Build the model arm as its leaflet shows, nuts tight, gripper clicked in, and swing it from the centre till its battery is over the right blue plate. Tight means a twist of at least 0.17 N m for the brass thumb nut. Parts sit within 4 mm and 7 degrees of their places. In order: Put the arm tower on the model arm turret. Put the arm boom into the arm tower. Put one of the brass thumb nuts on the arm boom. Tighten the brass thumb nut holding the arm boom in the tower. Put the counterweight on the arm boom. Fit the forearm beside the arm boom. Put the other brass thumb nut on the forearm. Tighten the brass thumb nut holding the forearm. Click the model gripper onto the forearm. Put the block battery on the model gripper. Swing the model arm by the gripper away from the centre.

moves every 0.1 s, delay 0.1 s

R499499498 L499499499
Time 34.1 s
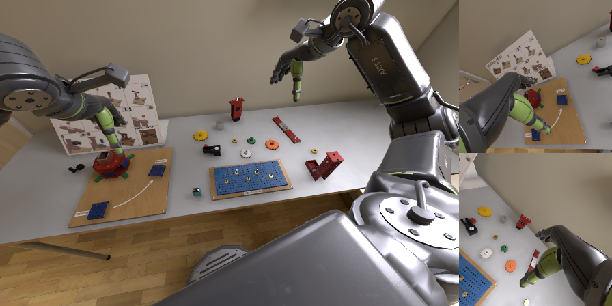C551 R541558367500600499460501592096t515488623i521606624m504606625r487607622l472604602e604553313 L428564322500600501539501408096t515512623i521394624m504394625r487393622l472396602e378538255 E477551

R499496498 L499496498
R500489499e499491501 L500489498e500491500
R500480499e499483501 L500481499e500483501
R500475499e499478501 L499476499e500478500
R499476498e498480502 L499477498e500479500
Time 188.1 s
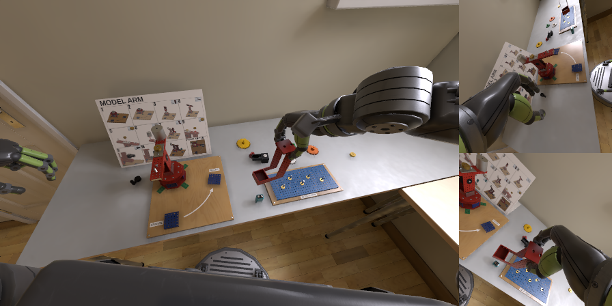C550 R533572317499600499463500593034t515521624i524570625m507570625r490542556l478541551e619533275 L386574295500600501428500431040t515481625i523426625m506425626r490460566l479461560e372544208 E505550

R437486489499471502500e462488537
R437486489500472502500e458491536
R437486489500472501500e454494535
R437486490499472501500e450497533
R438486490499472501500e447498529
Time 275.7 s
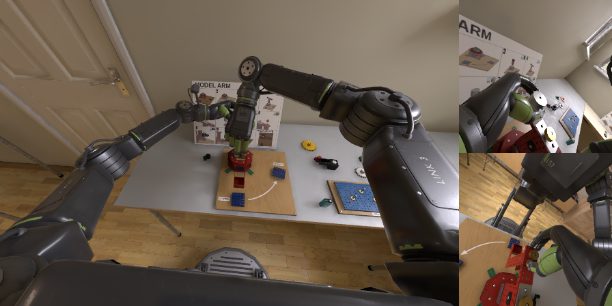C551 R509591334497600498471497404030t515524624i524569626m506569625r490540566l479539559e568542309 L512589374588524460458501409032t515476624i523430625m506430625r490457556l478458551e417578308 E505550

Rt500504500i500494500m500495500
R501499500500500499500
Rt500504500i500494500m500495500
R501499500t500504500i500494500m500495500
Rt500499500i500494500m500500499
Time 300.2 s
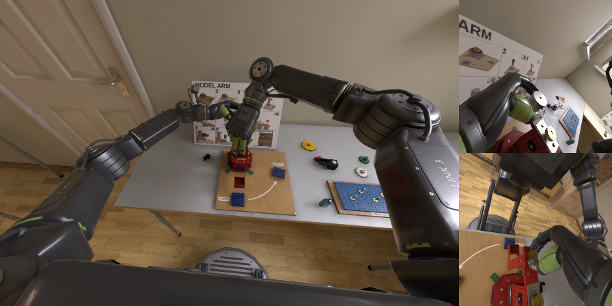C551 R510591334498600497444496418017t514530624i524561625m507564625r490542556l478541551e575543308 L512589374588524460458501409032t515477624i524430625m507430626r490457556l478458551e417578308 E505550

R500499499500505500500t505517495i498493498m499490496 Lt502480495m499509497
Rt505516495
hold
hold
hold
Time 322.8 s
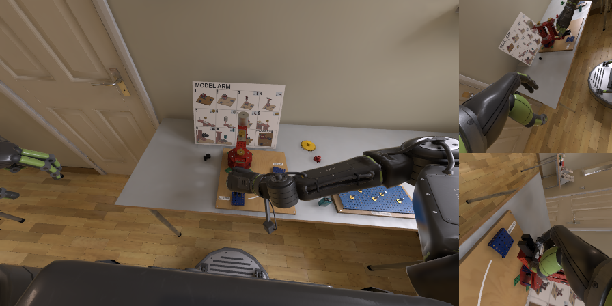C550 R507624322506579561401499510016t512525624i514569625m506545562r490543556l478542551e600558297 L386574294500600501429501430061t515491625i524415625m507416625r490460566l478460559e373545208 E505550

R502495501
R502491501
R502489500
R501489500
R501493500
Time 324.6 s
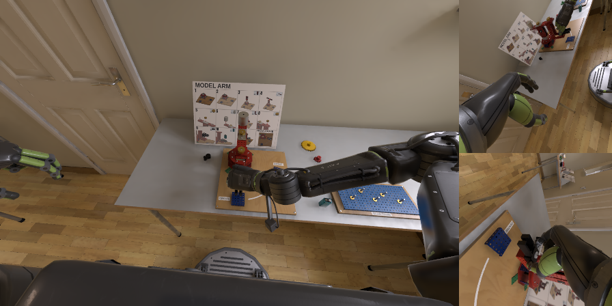C550 R508621322506580559400500510020t515523624i515570625m506545562r490543556l478542551e601555296 L387574294500600500429501430061t515491625i524415625m507416625r490460566l478460559e373545207 E505550

Rt500489500i500511500m500499505r500498503l501498503
Rt500491500i500508500m500499506r500499503l500499503
Rt500495500i500503500m500500506r500498506l500499504
Rm500500506l500499502
Rm500499505r500500504l500500502
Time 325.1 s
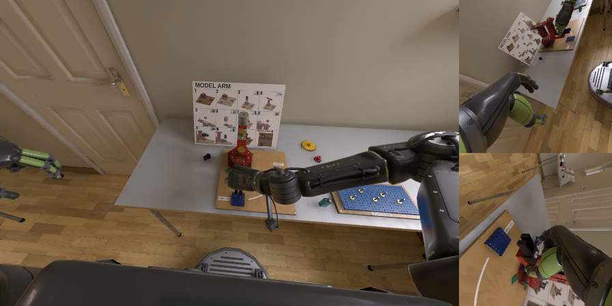C550 R508621322506580559400500510033t514514624i515579625m506545569r490541561l478541555e600555296 L387574294500600500429500430061t515491625i524415625m507416625r490460566l478460559e373545207 E505550

Rm500499504r500500502l501498503
Rt500501500r500500502
Rm500500501l501499503
R501497499r500500501e497494502
R501486499r500499501
R501471500
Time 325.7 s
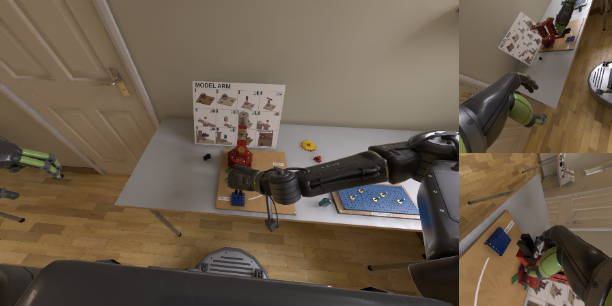C550 R508621322506580559400500510032t514514624i515579625m506544574r490541565l479539559e600554297 L387574294500600500429500430061t515491625i524415625m507416625r490460566l478460559e373545207 E505550

R501455500
R502443499500499500500
R509440497499496500500
R517447496498492499500e518443469
R522466496497490499500e520456465
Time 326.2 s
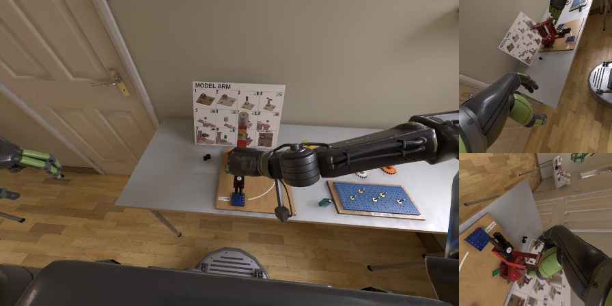C550 R509596322504581559400500507031t514515624i515579625m506544574r490540566l479539560e604533292 L387575294500600500429500430061t515491625i524415625m507416625r490460566l478460559e373545207 E505550

R523485496497489500500e518472468
R523494497497489500500e514478471
R524494498497489500500e512482472
R524497498497490500500e516499476
R524502498497489499500e522522482
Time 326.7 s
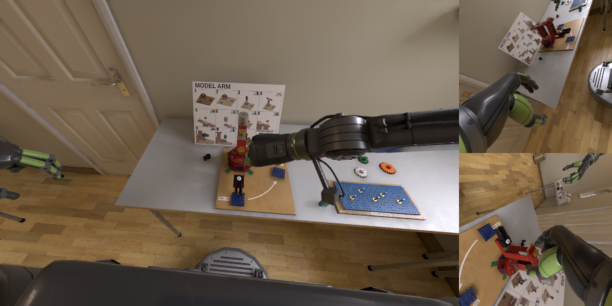C550 R520586319493583555401501487031t514515624i515579625m506544574r490540566l479539560e613516275 L387574294500600500429500430061t515491625i524415625m507416625r490460566l478460559e373545207 E505550

R524507497496488499500e524536485
R526508496496487499500e521540485
R533510495496484498500e518536482
R539514494495480498500
R541515494495479498500
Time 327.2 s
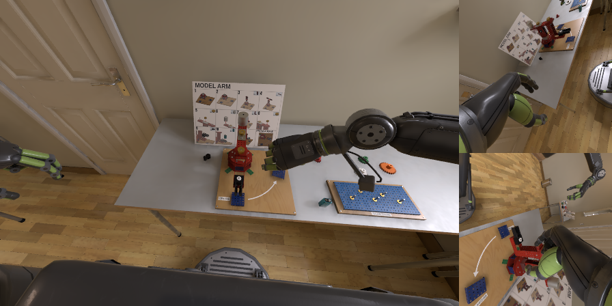C550 R534590317483587546407500464031t514515624i515579625m506544574r490540566l479539560e625533265 L386574294500600500429501430061t515491625i524415625m507416625r490460566l478460559e373545207 E505550

R541515494496479497500
R541515495496479496500
R541516495495479496500
R541515495495479495500e498500505
R541515495496479494500
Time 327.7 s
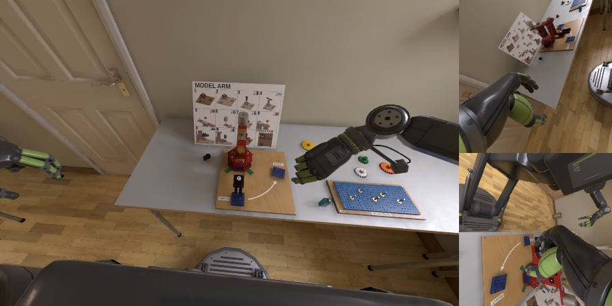C550 R556598313471591529428499431031t514515624i515579625m506544574r490540566l479539560e628542260 L386574294500600500429501430061t515491625i524415625m507416625r490460566l478460559e373545207 E505550

R541516495497479494500
R540516494497479494500
R539515494497479494500
R538515495498480494500e496500510
R533513496498483494500e497499507
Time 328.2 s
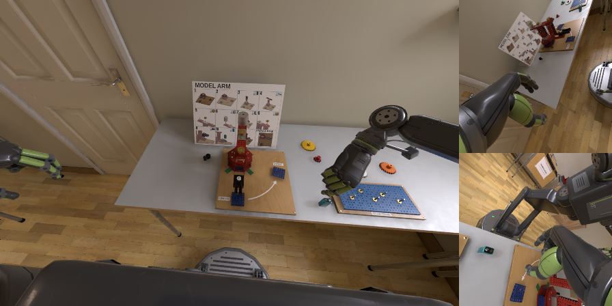C550 R577606309470594512460499408031t514515624i515579625m506544574r490540566l479539560e627543262 L386574294500600500429500430061t515491625i524415625m507416625r490460566l478460559e372545207 E505550

R525510497499487495500e497499507
R517507498500491496500
R511503499500494497500
hold
hold
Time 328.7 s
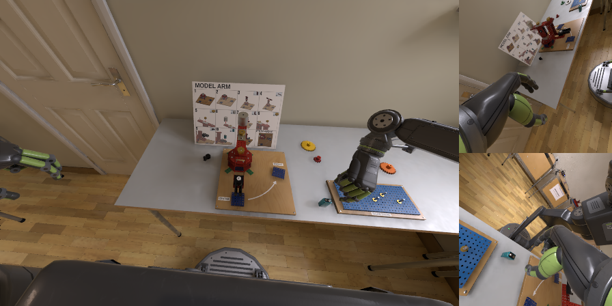C550 R589611307474596504481499402031t514515624i515579625m506544574r490540566l479539560e626543264 L386574294500600500429500430061t515491625i524415625m507416625r490460566l478460559e372545207 E505550

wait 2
Rt501500500
Rt501497501i501504501m500500505
Rt500489502i503513502m499505523
Rt500480500i505520500m498528543
Rt500478498i506518499m498552543
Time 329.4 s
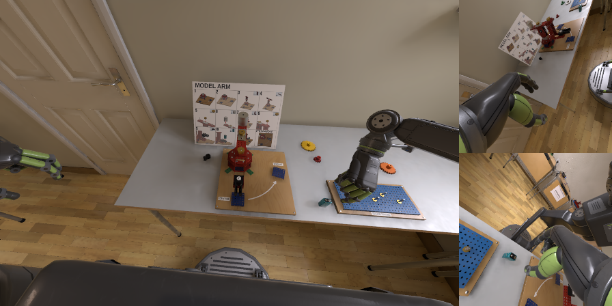C550 R590611307474597504481499402039t515510625i516584627m506543582r490540566l479539560e626543265 L386574294500600500429500430061t515491625i524415625m507416625r490460566l478460559e372545207 E505550

R501500500t500484497i506514497m501554525
Rt500492498m503534506
Rm502516500
hold
Rt500504501i500497501m500496500
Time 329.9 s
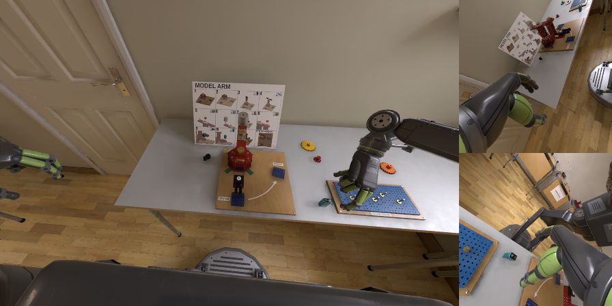C550 R590612307474597504481499402096t515488623i523606624m506603625r490540566l479539560e626543265 L386574294500600500429500430061t515491625i524415625m507416625r490460566l478460559e372545207 E505550

R500507500t500516501i500484501m500488500
R500517500i500484501m500488500
R500525499t500512500i500488500m500487500
R501527499t500512500i500488500m500488500
R501524500t500514500i500488500m500488500
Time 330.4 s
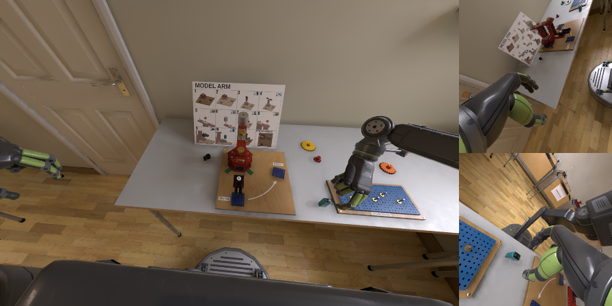C550 R590618307474597504481499402072t515504624i523589625m506592625r490540566l479539560e625545266 L386575294500600500429500430061t515491625i524415625m507416625r490460566l478460559e373545207 E505550

R500517500t500513500i500488500m500488500
R500510500t500502500i500499500m500499500
Rt501512498i500494499m500494499r500500499l500500499
Rt500502500i500497500m500496500r500500501l500501500
Rt500502500r500500501l500500501
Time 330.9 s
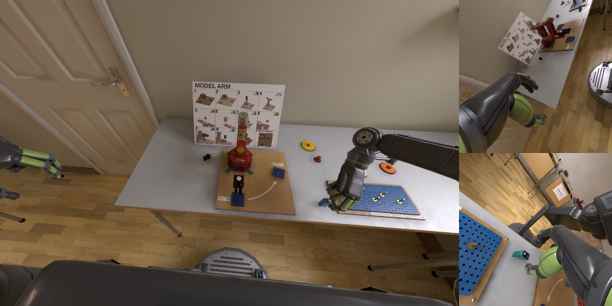C550 R590627307475597504481499402045t515518624i523577625m506579625r490540566l479539559e624548268 L386574294500600500429500430061t515491625i524415625m507416625r490460566l478460559e372545207 E505550

Rt500506500i500496500m500497500r500501500l501500500
R501507499501499500500t500499500i501500500m500499500r500501500
R500517500i500501500r500499500e497502507
R500521500r500499500e496505507
R500518501e497507505
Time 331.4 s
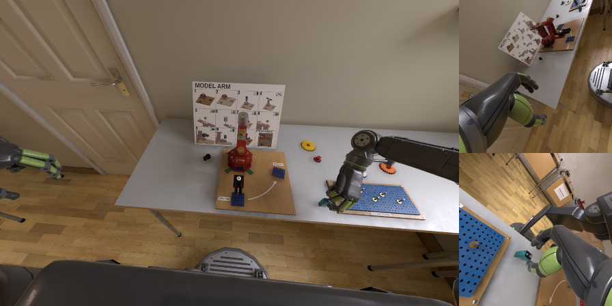C550 R590630307475597504482500402036t515522624i524573625m506574625r490540566l479539559e624549269 L386574294500600500429500430061t515491625i524415625m507416625r490460566l478460559e372545207 E505550

R501511500
R501504500
hold
hold
Rt500505500i500495500m500496500
hold
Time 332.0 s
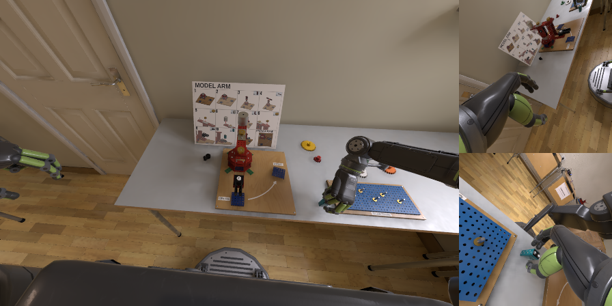C550 R590635307475597505482500402038t515520624i523574625m506574625r490540566l479539559e623551271 L386574294500600500429500430061t515491625i524415625m507416625r490460566l478460559e372545207 E505550

Ri500495500m500496500
Rt500503500i500495500m500496500
Rt500503500i500495500m500496500
Rt500503500i500495500m500496500
Rt500503500i500495500m500496500
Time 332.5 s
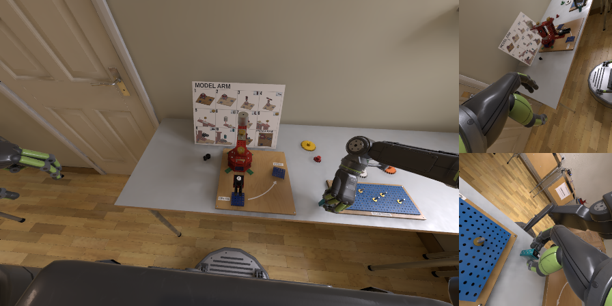C550 R590635307475597505482500402025t515526624i523566625m506567625r490540566l479539559e623551271 L386574294500600500429500430061t515491625i524415625m507416625r490460566l478460559e372545207 E505550

Rt500504500i500495500m500496500
Rt500504500i500495500m500496500
Rt500504500i500495500m500496500
Rt500499500i500499500m500496500
Rm500495500
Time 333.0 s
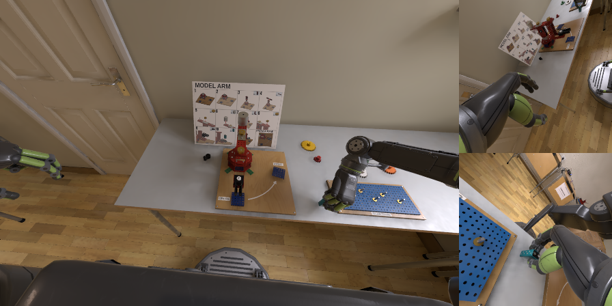C550 R590635307475597505482500402015t515530624i524560626m506561625r490540566l479539559e623551271 L386574294500600500429500430061t515491625i524415625m507416625r490460566l478460559e372545207 E505550

Rt500506499i500496499m500499500
Rt501514496i499493498m500498498r500501498l500500498
Rt502520494i498491497m500495497r500500497
Ri498491496m500493496r500500497l500500497
Ri498490497r500500497
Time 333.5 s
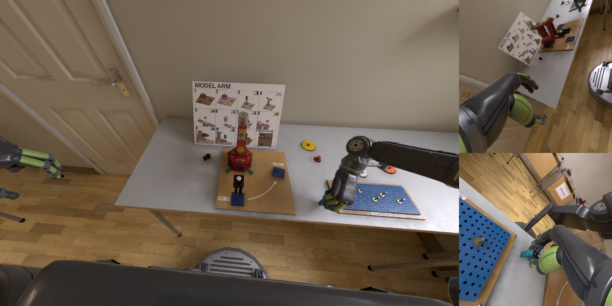C550 R590635307475597505482500402013t515531624i524559626m506560625r490540564l479539558e623551271 L386574294500600500429500430061t515491625i524415625m507416625r490460566l478460559e372545207 E505550

Rr500500497l501501498
Rm499493497r500500497l501501498
hold
Rr500500497l500500498
hold
Ri498490496r500501498l500500498e501508497
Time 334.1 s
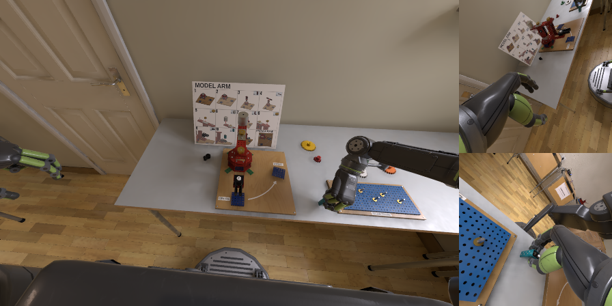C550 R590635307475597504482500402012t515531624i523558626m506560625r490540559l479540554e623551271 L386574294500600500429500430061t515491625i524415625m507416625r490460566l478460559e372545207 E505550

Re502513495
Re502515494
Rr499501499l500501499e502517493
Re501516494
Re500515495
